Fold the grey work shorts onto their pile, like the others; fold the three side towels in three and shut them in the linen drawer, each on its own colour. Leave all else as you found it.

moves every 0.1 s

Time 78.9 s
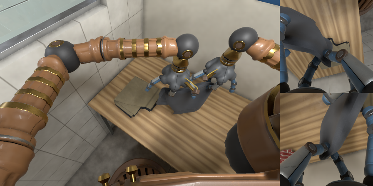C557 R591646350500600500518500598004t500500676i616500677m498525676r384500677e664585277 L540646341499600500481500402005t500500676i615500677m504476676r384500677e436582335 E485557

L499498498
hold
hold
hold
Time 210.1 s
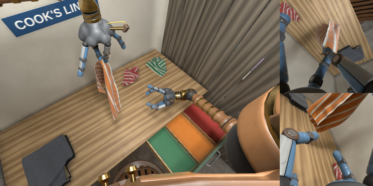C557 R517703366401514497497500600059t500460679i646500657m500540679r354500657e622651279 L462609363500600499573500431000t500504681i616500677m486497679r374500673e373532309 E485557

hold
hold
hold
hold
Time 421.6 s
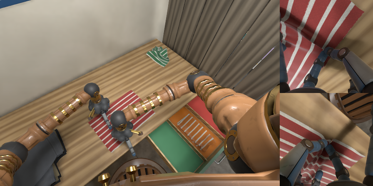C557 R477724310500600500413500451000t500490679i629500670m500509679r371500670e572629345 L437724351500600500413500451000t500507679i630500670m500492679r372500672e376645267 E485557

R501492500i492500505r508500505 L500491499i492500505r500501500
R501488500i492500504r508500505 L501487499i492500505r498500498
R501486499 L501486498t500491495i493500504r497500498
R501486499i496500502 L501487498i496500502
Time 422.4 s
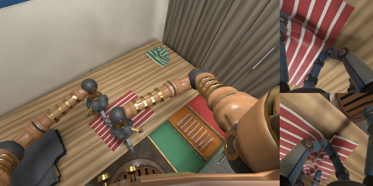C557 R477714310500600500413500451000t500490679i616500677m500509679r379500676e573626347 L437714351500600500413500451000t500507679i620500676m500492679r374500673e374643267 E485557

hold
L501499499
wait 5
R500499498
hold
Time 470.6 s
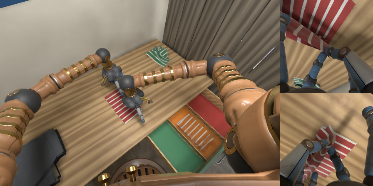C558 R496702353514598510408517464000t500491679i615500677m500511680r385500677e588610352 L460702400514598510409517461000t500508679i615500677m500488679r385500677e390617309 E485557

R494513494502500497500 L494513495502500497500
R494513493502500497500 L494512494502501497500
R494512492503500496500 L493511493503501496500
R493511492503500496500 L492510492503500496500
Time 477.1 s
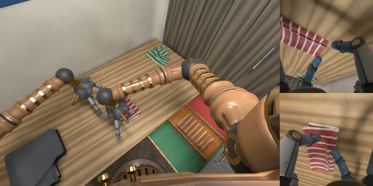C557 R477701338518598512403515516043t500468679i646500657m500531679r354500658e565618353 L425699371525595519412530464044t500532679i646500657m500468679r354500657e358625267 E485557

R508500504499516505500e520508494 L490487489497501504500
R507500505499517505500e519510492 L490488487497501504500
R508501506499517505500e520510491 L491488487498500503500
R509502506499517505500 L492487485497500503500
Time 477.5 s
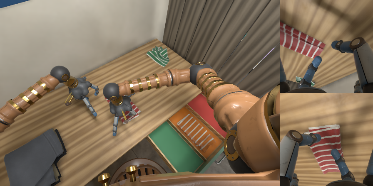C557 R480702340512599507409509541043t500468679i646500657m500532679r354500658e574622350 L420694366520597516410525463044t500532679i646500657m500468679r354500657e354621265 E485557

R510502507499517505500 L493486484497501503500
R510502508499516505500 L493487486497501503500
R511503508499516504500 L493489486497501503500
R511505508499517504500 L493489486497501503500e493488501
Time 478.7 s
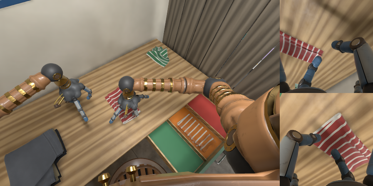C557 R487705347501600500438501579043t500468679i646500657m500532679r354500658e590632338 L413685354511599509408514463044t500532679i646500657m500468679r354500657e348613262 E485557

R500499500t500492500m500509500 L509503506500508501500t500491500m500508500
Rt500491500m500509500 L512506509499512502500t500489500m500511500
R500500500 L514508512499515503500t500498499i499500501m500503499
R500501500 L515509513500516503500t500495498i496500504m500508497r503500502
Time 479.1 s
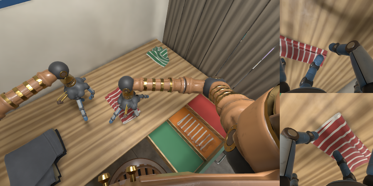C557 R486705347501600500438501579061t500459679i646500657m500540679r354500658e590632338 L418688359510599505403511480026t500522679i646500657m500476679r354500657e350611270 E485557

R499502500 L515509512500516503500t500497500i500500501m500504500r501500500
R499503499 L515510511500516503500t500498499m500502499r500499500
R499504499501500501500 L515511511500516503500t500496498i498500502m500505498r503500503
R499504500 L515512511500516503500t500501501i501500499m500499501r499500499e514495525
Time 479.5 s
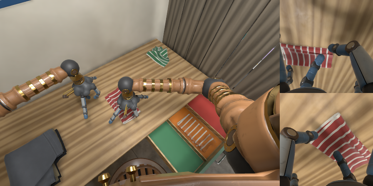C557 R486707347500600500438500579062t500459679i646500657m500541679r354500658e589633338 L424693364507600502400506505019t500519677i644500660m500481677r356500659e356610281 E485557

R499503500 L514513512500516502500t500498500i501500499m500502500r501500500
R500504500 L514512512500516502500t500496498i498500502m500506497r505500504
R500505500 L513512510500516503500t500500501i503500498m500500501r498500498
R500505499 L513512510501516503500t500501501i503500497m500499501r497500498
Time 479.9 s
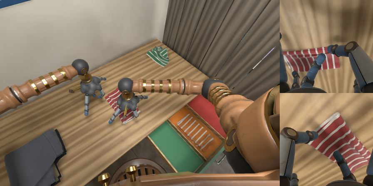C557 R485709348500600500438500579062t500459679i646500657m500541679r354500658e589633337 L430699370503600500405503531013t500517677i642500661m500484676r359500661e362608291 E485557

R499505499500499500500 L514512510501516503500t500498499i500500499m500502499r501500501
R499505499 L515512510500516502500t500502501i502500498m500498502r498500499
R499505499 L515512511500516501500
R498505499 L515512512501517500500m500497502e518499518
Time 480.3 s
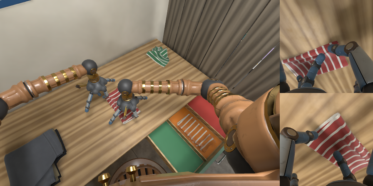C557 R484712348500600500438500578063t500459679i646500657m500541679r354500658e588634337 L436705375500600499416500554018t500519679i645500658m500481679r355500658e370608299 E485557

R498506499e497500502 L515513512501517500500
R498508499 L513515510501516500500
R498510500 L511518507501515500500
R499513500 L506522503501511500500
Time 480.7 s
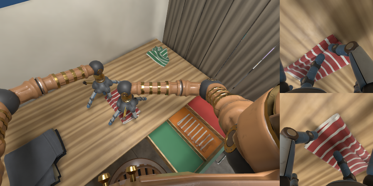C557 R483715348500600500438500578063t500459679i646500657m500541679r354500658e586635337 L442713380500600500432500574020t500520679i646500658m500481679r354500658e377609305 E485557

R500516501 L502525500501507500500
R501514501 L499522499
R501511500 L499515499
L500507499
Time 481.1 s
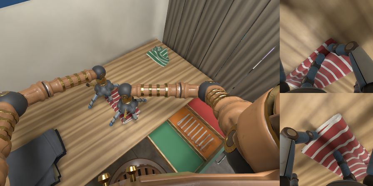C557 R483722348500600500438500578063t500459679i646500657m500541679r354500658e586637335 L442722380500600500437500578020t500520679i646500658m500480679r354500658e381613305 E485557

R501501499 L500501499500500500500
hold
hold
hold
R500500499 L500500498
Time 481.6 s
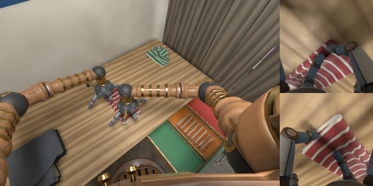C557 R483722348500600500438500578063t500459679i646500657m500541679r354500658e586637335 L442723380500600500437500578020t500520679i646500658m500480679r354500658e381614305 E485557

L500501498
R500501499 L500501499
R500501499
R500501499 L501500499
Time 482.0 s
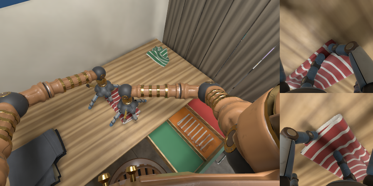C557 R483723348500600500438500578063t500459679i646500657m500541679r354500658e586637335 L442723380500600500437500578020t500520679i646500658m500480679r354500658e381614305 E485557

L501501499
hold
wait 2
R500500499
L500500499
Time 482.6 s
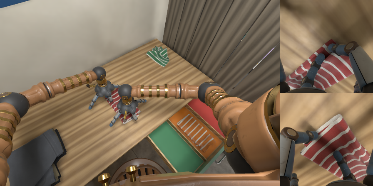C557 R483723348500600500438500578063t500459679i646500657m500541679r354500658e586637335 L442724380500600500437500578020t500520679i646500658m500480679r354500658e381614305 E485557

R500501499 L500501499
hold
R500501499 L500501499
hold
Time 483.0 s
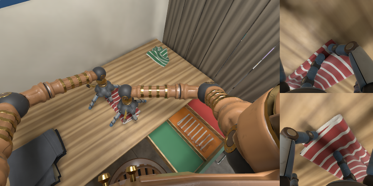C557 R483724349500600500438500578063t500459679i646500657m500541679r354500658e585638335 L442724380500600500437500578019t500519679i646500658m500481679r354500658e381614305 E485557

R501501499
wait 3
Lm501499500
hold
hold
R500500499t500500501
R500501499
Rm499501500
hold
hold
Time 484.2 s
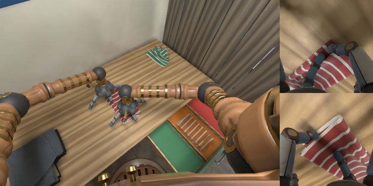C557 R483724349500600500438500578062t500459679i646500657m500542679r354500658e585638335 L442724380500600500437500578020t500519679i646500658m500480679r354500658e381614305 E485557

Rt500499500 L499500498m500500501
L498500496
L496501495
L494501495
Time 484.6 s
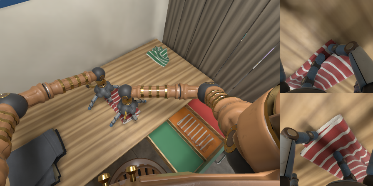C557 R483724349500600500437500578063t500459679i646500657m500541679r354500658e585638335 L441724379500600500437500578019t500519679i646500658m499481679r354500658e380615304 E485557

L494500495
Rm500500501 L494501495
L494501495m501499500
L495501496
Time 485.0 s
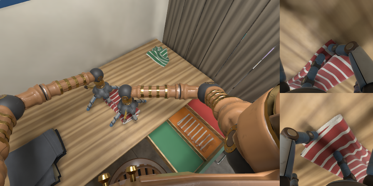C557 R483724349500600500437500578062t500459679i646500657m500541679r354500658e585638335 L439724378500600500437500578019t500519679i646500658m499480679r354500658e378615302 E485557

L497501497t500502501m502499500
hold
Rt500499500
hold
Lm502500500
Rt500499501m499501500 L499496498t500508501m502493500
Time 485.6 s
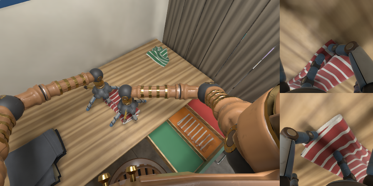C557 R483724349500600501438500578063t500459679i646500657m500541679r354500658e585638335 L438724377500600500437500578020t500520679i646500658m500480679r354500658e378615302 E485557

L499488497t500516501m502486500
L496477495501497499500t500514500m500488500
L492468491501491498500t500505499m499493500
L486466487501487497500t500499499m499499500e475490483
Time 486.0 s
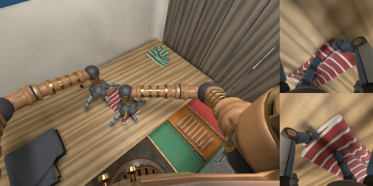C557 R483724348500600500437500578063t500459679i646500657m500541679r354500658e585638334 L436713375502600502430500572046t500534679i646500658m501468679r354500658e372612298 E485557

L480469483501487496500e472490477
L477471481501487496500
Rt500499500 L477472480501486496500t500499500
L479474480501486497500
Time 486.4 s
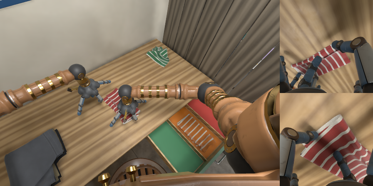C557 R484725349500600500437500578063t500459679i646500657m500541679r354500658e586638335 L426700367507600506417503555044t500532679i646500658m500468679r354500658e358608285 E485557

L481475481500485497500
L483477482499484497500
L485479483498485497500
L486481484499485498500e488496481
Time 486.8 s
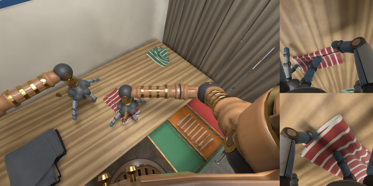C557 R484725349500600500437500578063t500459679i646500657m500541679r354500658e586638335 L418690359510599508406507534044t500532679i646500658m500468679r354500658e350607273 E485557

L486483484499484498500
L488486485499486498500
L491490489499490498500
L495494494499494499500
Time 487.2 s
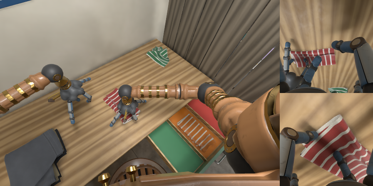C557 R484725349500600500437500578063t500459679i646500657m500541679r354500658e586638335 L413685354511599509402510515044t500532679i646500658m500468679r354500658e345607263 E485557

L499497498
hold
hold
hold
R500501500t500505500m500495500
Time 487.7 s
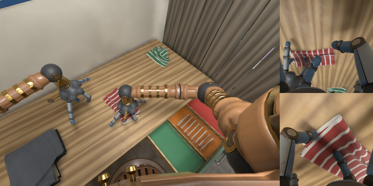C557 R483725349500600500437500578063t500459679i646500657m500541679r354500658e586638335 L413685354511599509401510514044t500532679i646500658m500468679r354500658e345607263 E485557

R499501502t500511500m500489500
R498501503t500506500m500495500
R498502503t500503499i498500502m500494498r502500502
R499502503t500506497i493500506m500489496r508500506
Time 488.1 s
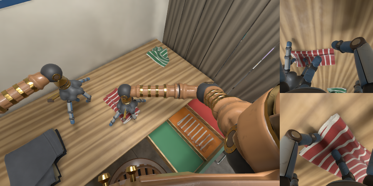C557 R482725350500600500438500578047t500466678i646500658m500533678r354500658e584638335 L413685354511599509402510514044t500532679i646500658m500468679r354500658e345607263 E485557

R498502503t500508497
Rt500506498i492500506r508500506
R500500500i492500506m500496499r508500506
R501500500t500502500i492500506r508500505
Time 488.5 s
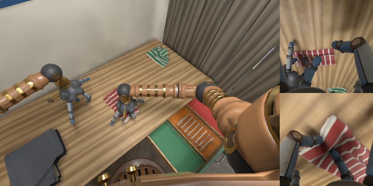C557 R482725351500600500438500578031t500473676i636500665m500524675r365500666e583638335 L413685354511599509402510514044t500532679i646500658m500468679r354500658e345607263 E485557

Ri492500505m500498499r508500505
Ri492500505m500498499r508500505
Rt500502500i492500505r508500505
Ri492500505m500498500r508500505
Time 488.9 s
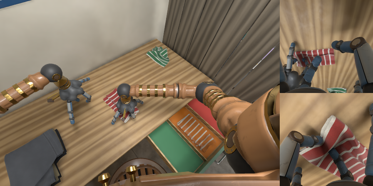C557 R482725351500600500438500578028t500475676i626500672m500522675r375500672e583638336 L413685354511599509402510514044t500532679i646500658m500468679r354500658e345607263 E485557

Ri493500504r509500504
Rt500501500m500498500r507500503
hold
Ri498500501
Rt500500501i499500500m500501501r499500500
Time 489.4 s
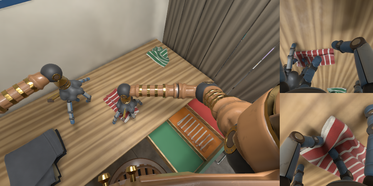C557 R482725351500600500438500578025t500476676i619500676m500521675r384500676e583638336 L413685354511599509402510514044t500532679i646500658m500468679r354500658e345607263 E485557

R500500500t500501500i501500499m500499500r496500499
R499501501t500504499i500500499m500495498r498500499
R499502503i498500500m500494497r501500500
R498501503t500503499i497500501r503500501
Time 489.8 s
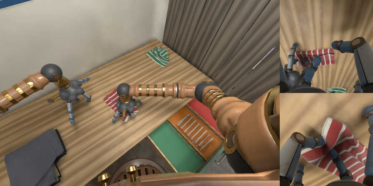C557 R481726352500600500438500578017t500480675i618500676m500517673r382500676e583638336 L413685354511599509402510514044t500532679i646500658m500468679r354500658e345607263 E485557

R498500503t500502499m500497499
R498501502
R499501502t500501500i499500501
hold
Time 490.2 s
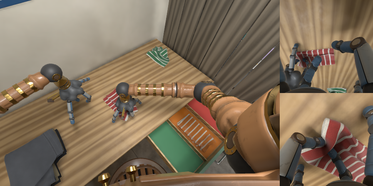C557 R480726353500600500438500578014t500481674i616500677m500515673r384500676e581638336 L413685354511599509402510514044t500532679i646500658m500468679r354500658e345607263 E485557

R500501500t500501500m500499500r501500501
hold
Rt500501500
hold
R501502500m501499500
Rt500501500
hold
Rm500499500
hold
R501500500t500501500m500498499
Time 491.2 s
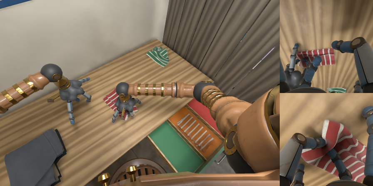C557 R480726354500600500438500578011t500483674i616500677m500513673r384500677e581638336 L413685354511599509402510514044t500532679i646500658m500468679r354500658e345607263 E485557

R500496501m500497499
R498491502t500502500
R497485503
R497482504t500502500
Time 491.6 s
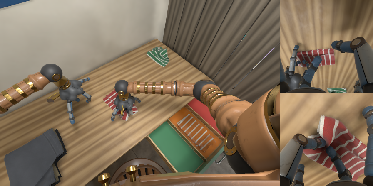C557 R478721355500600500438500578006t500485674i616500677m500511672r384500677e581637337 L413685354511599509402510514044t500532679i646500658m500468679r354500658e345607263 E485557

R497481503m500499500
R498482503m500498500
R502503499t500495505i530500480m500509507r470500480
Rt500497505m500507507
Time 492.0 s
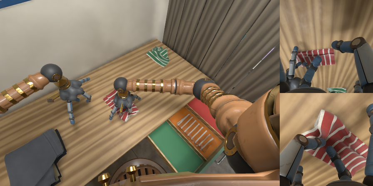C557 R478719355500600500438500578012t500483677i632500668m500514676r369500669e580635338 L413685354511599509402510514044t500532679i646500658m500468679r354500658e345607263 E485557

Rt500499503i523500484m500505505
Rt500504500m500498501
Rt500505500m500495500r497500498
Rt500505500
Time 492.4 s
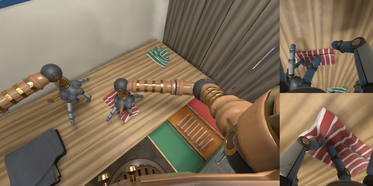C557 R478719355500600500438500578008t500486679i646500657m500514679r353500657e580636338 L413685354511599509402510514044t500532679i646500658m500468679r354500658e345607263 E485557

Rt500505500m500495500
Rt500505500m500495500
Rt500505500m500495500
Rt500505500m500494500
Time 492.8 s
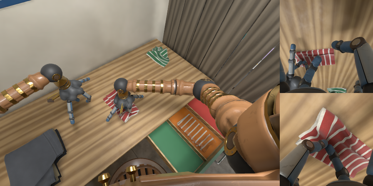C557 R478719355500600500438500578000t500492679i646500657m500510680r354500657e580636338 L413685354511599509402510514044t500532679i646500658m500468679r354500658e345607263 E485557

Rt500506501m500493502
R502498498t500502501m500498501
R508494493t500494497m500509499
R512491489t500488496m500514497
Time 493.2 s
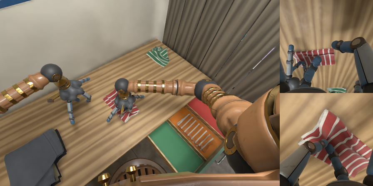C557 R480717354500600500438500578001t500490680i646500657m500511680r354500657e582636337 L413685354511599509402510514044t500532679i646500658m500468679r354500658e345607263 E485557

R508494492t500481498m500519498
Rt500481500m500519499
R501500499t500481501m500518500
hold
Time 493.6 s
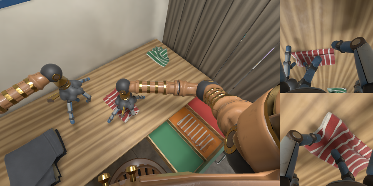C557 R481716352500600500438500578048t500466679i646500657m500534679r354500657e584636337 L413685354511599509402510514044t500532679i646500658m500468679r354500658e345607263 E485557

hold
hold
R502501498500501500500t500506500m500495500
R503503497
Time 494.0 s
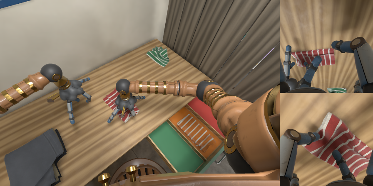C557 R481717352500600500438500579050t500465679i646500657m500535679r354500657e584636337 L413685354511599509402510514044t500532679i646500658m500468679r354500658e345607263 E485557

R504507496499500500500t500506500m500494500
R504509495t500502499m500497499
R503510496t500505498i497500502m500493497r502500501e499501499
R502509497t500502499i500500501m500498499r501500500
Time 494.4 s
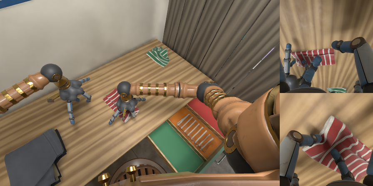C557 R482721351500600499438501579038t500471678i644500659m500529677r356500659e584638335 L413685354511599509402510514044t500532679i646500658m500468679r354500658e345607263 E485557

R501508498t500505499i498500502m500494498r502500501
R501506499t500507497i494500505m500490496r506500505
Rt500508497i492500506m500488495r507500506
Rt500495502i503500497m500505503r497500498
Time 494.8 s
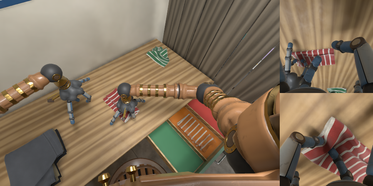C557 R482724350500600499438501579021t500478675i638500663m500519674r361500663e584638335 L413685354511599509402510514044t500532679i646500658m500468679r354500658e345607263 E485557

hold
Rr494500495
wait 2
R501500499
hold
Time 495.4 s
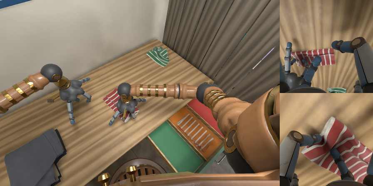C557 R482724350500600499438501579039t500470679i645500658m500529679r354500657e584638335 L413685354511599509402510514044t500532679i646500658m500468679r354500658e345607263 E485557

R501501499
hold
R501501499
R501501500
